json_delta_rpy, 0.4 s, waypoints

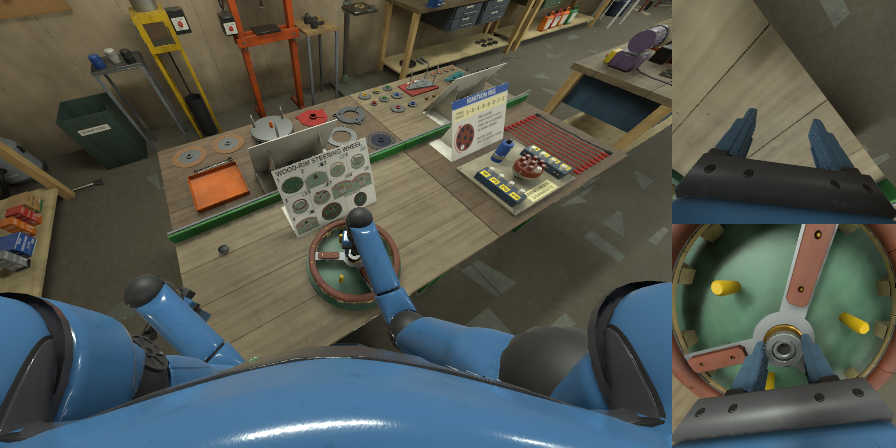R 478 -78 78, 0 0 -100, -10 -100 0, 45. L 268 439 104, 0 0 -100, 39 92 1, 71. Base. Camera 100 -2 848, 55 -1 -83, -2 -100 0

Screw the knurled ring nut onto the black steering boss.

{"right": {"position": {"x": 1.1, "y": 1.0, "z": -1.2}, "rotation": {"roll": 0.0, "pitch": 0.0, "yaw": -44.1}, "grip": 0.38}, "left": {"position": {"x": 0.5, "y": 0.3, "z": -0.2}}, "base": {"forward": 0.2, "left": 0.0, "turn_left": 0.0}}
